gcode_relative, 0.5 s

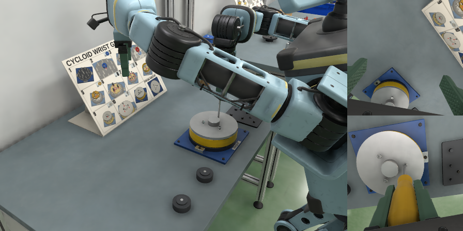R 388 -17 193, -1 0 -100, 7 -100 0, 27. L 618 188 302, 0 0 -100, 60 -80 0, 110. Base. Camera 12 855 688, 46 -70 -54, -84 -54 0

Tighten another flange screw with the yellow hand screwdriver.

T1 G91 G1 X0.7 Y-1.0 Z5.8 A0.4 B0.3 C0.0 S0.3
